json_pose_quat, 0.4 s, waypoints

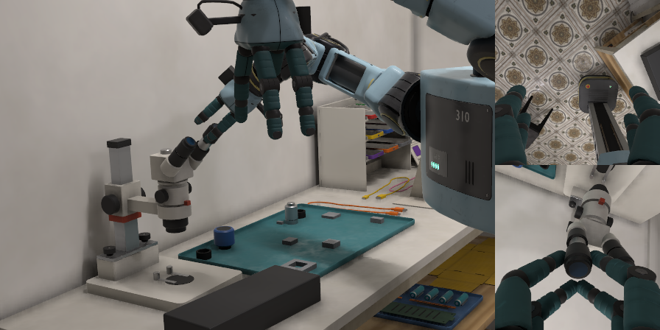R 433 -357 331, 54 -59 -60, 59 77 -23, 23, tips 19 -19 131, 19 20 131, -19 5 126, -19 -6 127. L 495 238 429, 0 0 -100, 0 -100 0, 112, tips 19 66 131, 19 -66 131, -19 -66 131, -19 66 131. Base. Camera 773 1108 567, -27 -94 -20, -96 28 -5
{"right": {"position": [0.433, -0.357, 0.331], "rotation": [0.381, 0.238, 0.862, -0.237], "gripper": 0.023, "thumb": [0.019, -0.019, 0.131], "index": [0.019, 0.020, 0.131], "middle": [-0.019, 0.005, 0.126], "ring": [-0.019, -0.006, 0.127]}, "left": {"position": [0.495, 0.238, 0.429], "rotation": [0.000, -1.000, 0.000, 0.001], "gripper": 0.112, "thumb": [0.019, 0.066, 0.131], "index": [0.019, -0.066, 0.131], "middle": [-0.019, -0.066, 0.131], "ring": [-0.019, 0.066, 0.131]}, "base": [0.000, 0.000, 0.000]}

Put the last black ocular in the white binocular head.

{"right": {"position": [0.436, -0.360, 0.326], "rotation": [0.377, 0.239, 0.861, -0.242], "gripper": 0.007, "thumb": [0.019, -0.005, 0.126], "index": [0.019, -0.004, 0.121], "middle": [-0.019, -0.002, 0.123], "ring": [-0.019, 0.001, 0.123]}, "left": {"position": [0.495, 0.237, 0.430], "rotation": [0.000, -1.000, 0.000, 0.000]}}
